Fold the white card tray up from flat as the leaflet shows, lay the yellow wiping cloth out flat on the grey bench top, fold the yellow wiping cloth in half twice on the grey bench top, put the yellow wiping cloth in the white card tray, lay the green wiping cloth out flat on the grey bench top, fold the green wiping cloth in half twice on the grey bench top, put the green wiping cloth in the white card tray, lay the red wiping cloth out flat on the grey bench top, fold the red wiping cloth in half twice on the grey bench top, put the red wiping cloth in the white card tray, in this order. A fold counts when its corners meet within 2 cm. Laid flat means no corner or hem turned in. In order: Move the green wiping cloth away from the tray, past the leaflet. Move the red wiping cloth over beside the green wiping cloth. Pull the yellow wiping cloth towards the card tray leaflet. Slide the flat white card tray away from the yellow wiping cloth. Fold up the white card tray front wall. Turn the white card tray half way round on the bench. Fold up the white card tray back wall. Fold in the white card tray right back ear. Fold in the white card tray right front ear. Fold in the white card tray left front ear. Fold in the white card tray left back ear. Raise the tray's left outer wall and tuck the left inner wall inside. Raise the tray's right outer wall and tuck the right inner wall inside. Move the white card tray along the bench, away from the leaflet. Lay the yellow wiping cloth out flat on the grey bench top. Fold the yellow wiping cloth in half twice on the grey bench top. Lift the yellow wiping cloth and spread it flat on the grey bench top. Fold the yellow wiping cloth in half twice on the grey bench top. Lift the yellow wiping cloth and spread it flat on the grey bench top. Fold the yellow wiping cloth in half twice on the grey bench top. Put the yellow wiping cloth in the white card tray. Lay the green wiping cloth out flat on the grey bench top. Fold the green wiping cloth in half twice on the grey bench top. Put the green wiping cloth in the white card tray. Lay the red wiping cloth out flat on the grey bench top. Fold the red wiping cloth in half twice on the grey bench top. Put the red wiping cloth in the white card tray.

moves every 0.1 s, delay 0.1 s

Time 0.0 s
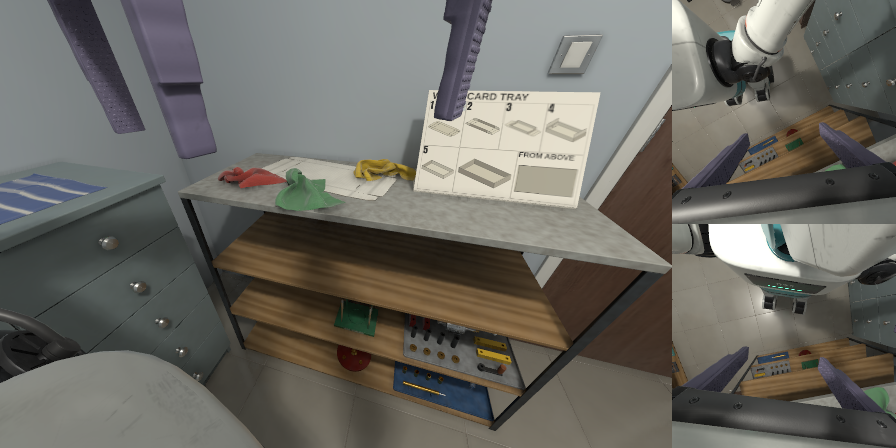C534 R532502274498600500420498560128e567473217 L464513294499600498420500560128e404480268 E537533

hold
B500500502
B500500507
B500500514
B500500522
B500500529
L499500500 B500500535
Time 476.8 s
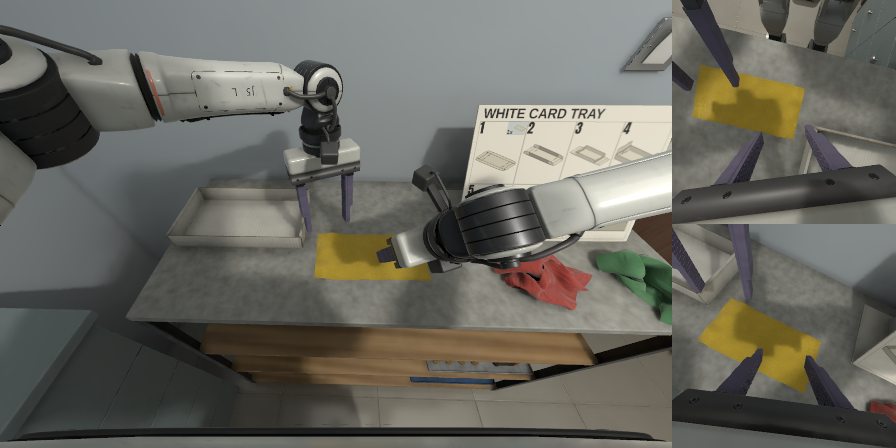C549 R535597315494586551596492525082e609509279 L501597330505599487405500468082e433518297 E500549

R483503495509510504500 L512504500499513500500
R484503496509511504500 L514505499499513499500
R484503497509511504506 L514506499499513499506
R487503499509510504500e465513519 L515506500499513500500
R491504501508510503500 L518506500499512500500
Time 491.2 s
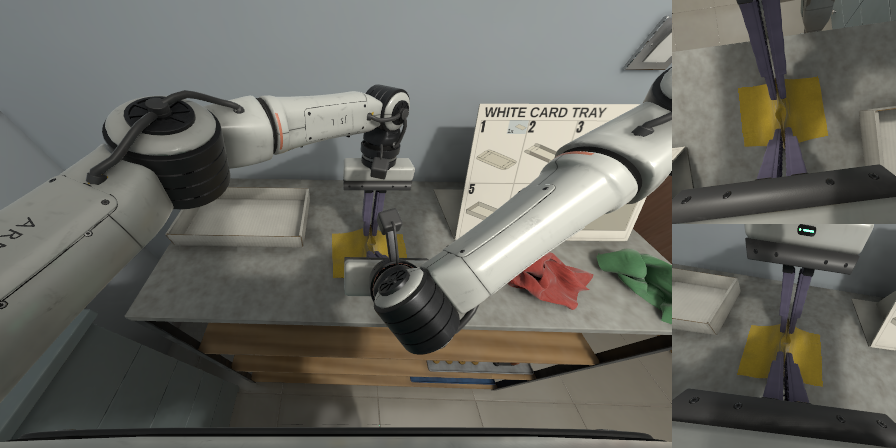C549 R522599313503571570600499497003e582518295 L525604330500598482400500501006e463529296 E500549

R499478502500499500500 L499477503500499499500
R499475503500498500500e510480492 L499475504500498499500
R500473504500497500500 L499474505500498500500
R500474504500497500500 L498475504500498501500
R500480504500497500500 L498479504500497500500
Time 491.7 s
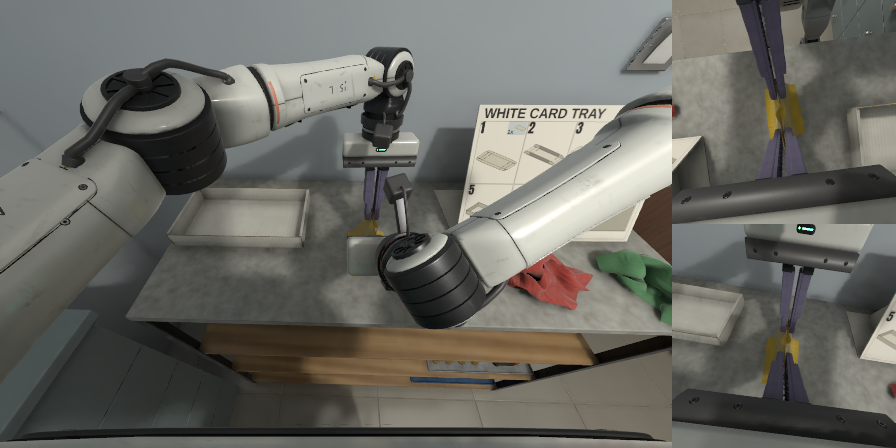C549 R522587315501571570600499500003e588510291 L525592332501598482400501499006e464523295 E500549

R499485504500497500500 L498485504500496500500
R500491505500494500500 L497491504500494500500
R500496506500490501500 L497496504500490501500
R500498507500488501500e527501486 L496499504500488501500
R501498507500488501500 L495500504500488501500
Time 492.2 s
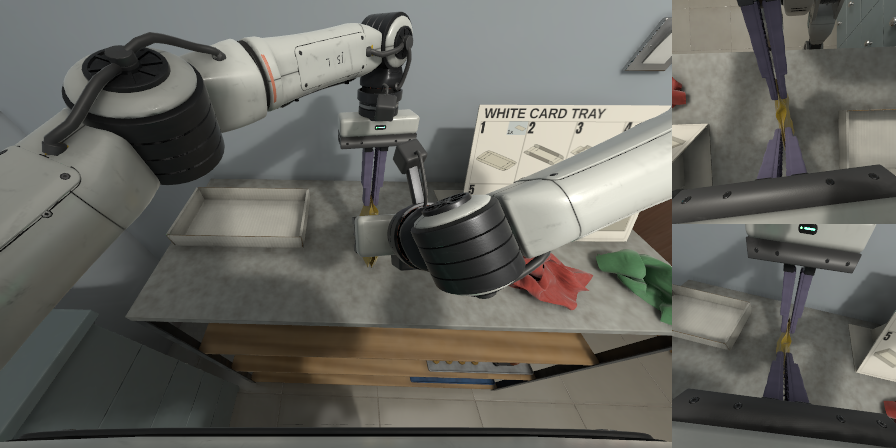C549 R522580317493571570599500510003e596507286 L523584334503598482401500488006e465520294 E500549

R501498507500488501500 L493500505499488501500
R502499507500488501500 L493500504499488501500
R502500507500488501500 L493500503500488501500
R502500505500488501500e523504482 L493500503500488501500
R501500504500488502500 L492500503500488501500
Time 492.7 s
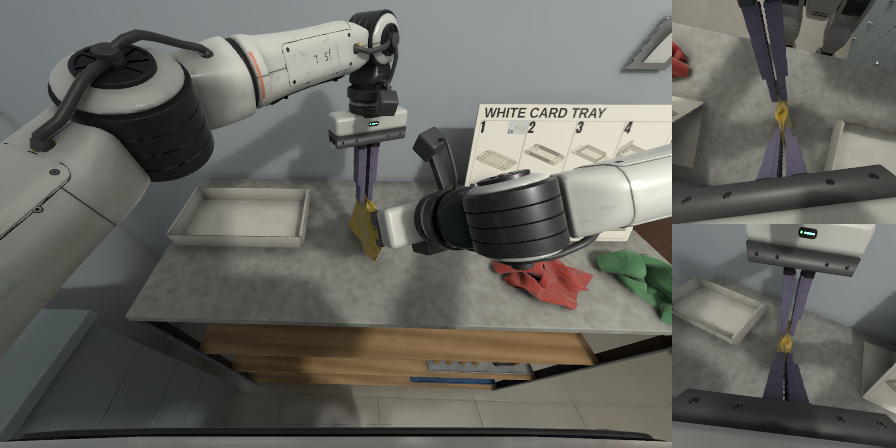C549 R523579321476571566595501532003e610509278 L520584337505598482406498466006e461520295 E500549

R501500502499488501500 L493499501500489501500e490494501
R500500501499488501500 L493499500499488501500
R498500500499488501500 L493499499499488501500
R498500500499488501500 L493500498499488501500
R498500499498487501500 L493500496499488501500
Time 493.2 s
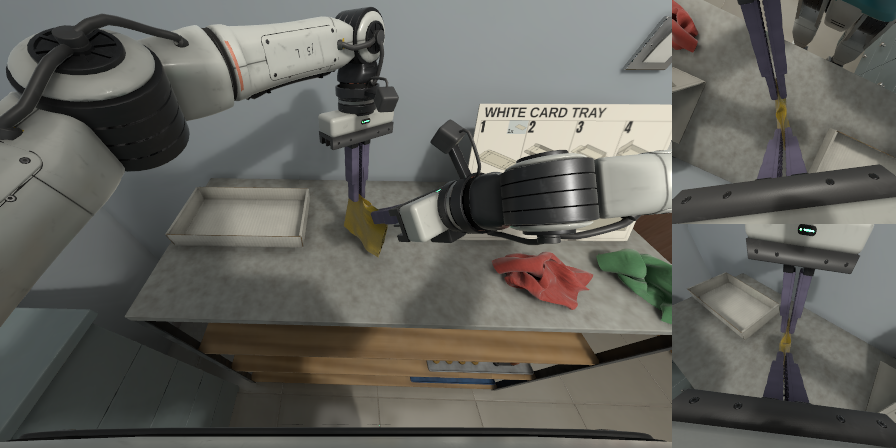C549 R523579323461571558585504553003e619511270 L517584338507598483416496445006e456517296 E500549

R498500499498487501500e507496490 L493500495499488501500
R498500498499488501500 L493500494499488501500
R499500498499488501500 L492500493498488501500
R500500498499488501500e507508495 L493500492498488501500
R499500498499487501500 L494500492499488501500
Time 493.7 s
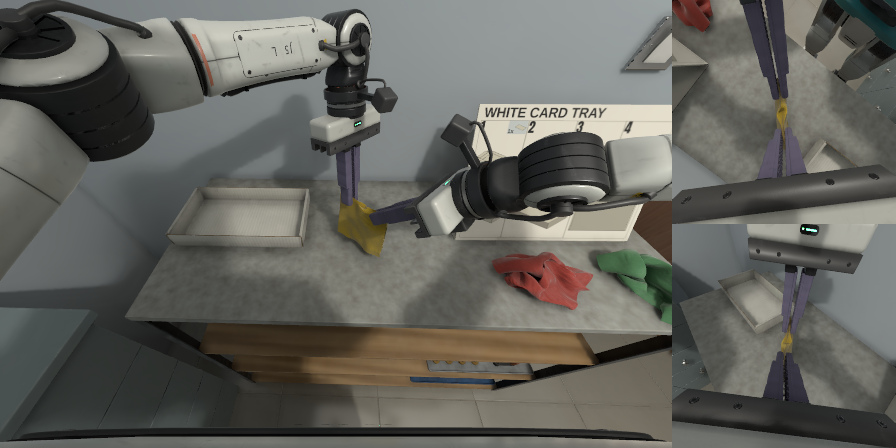C549 R523579323447572546570507571003e623511265 L513584336509598483431493428006e448515296 E500549

R499501498499487501500 L494500491499488501500
R499500498499487501500 L493500490499488501500
R499499497499488501500 L493500490498487501500
R499500496499487501500 L494500489498487501500
R498500495499487501500 L495500487498488501490
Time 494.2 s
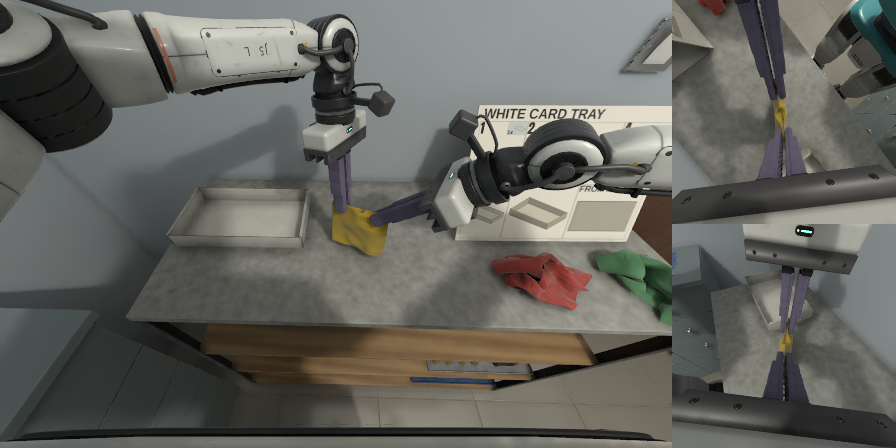C549 R523580322437571531552510585003e625516264 L509585332511598483450491414006e440513296 E500549

R498500493498487501500 L495500485498488500500
R498500490498487500500 L494499484498487500500
R497500488499486500500 L494499482498487501500
R496500487499487501500 L495499480498487501500
R496500486498487501500 L495500478498487500500
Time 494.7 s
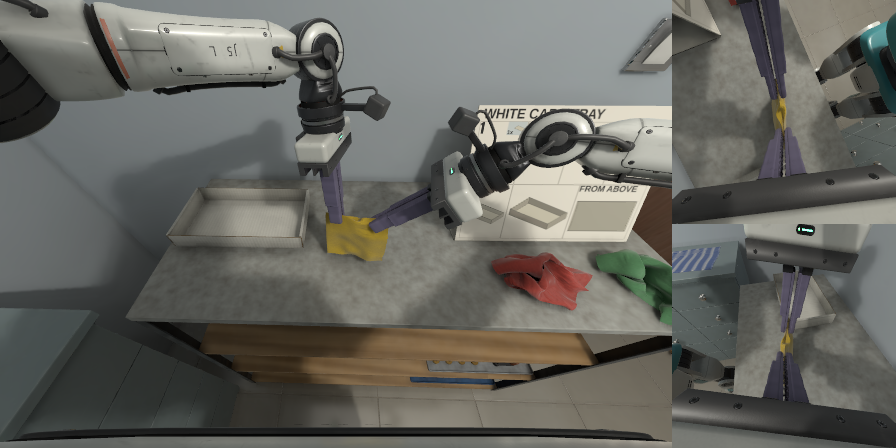C549 R521580318431571512529513595003e625522266 L506585325514598483472488405005e431510294 E500549

R496500484498487500500 L495500476498487500500
R496500483498487500500 L495500475497488500500e486490493
R497500485498488500500 L496500476497489501500
R499500491499492500500 L498500485498492501500
R500500497
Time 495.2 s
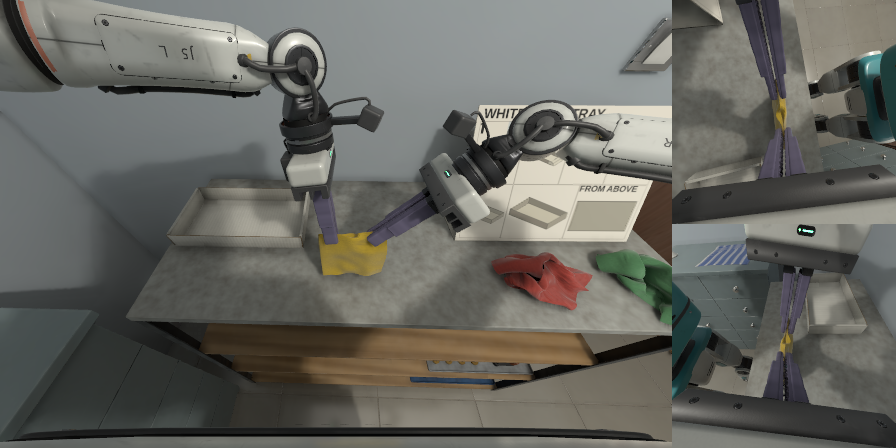C549 R519579311429570493506516598003e623524270 L503585313517597483495484401005e422505291 E500549

L500500499500500500500
R500500500 L500500500
hold
hold
hold
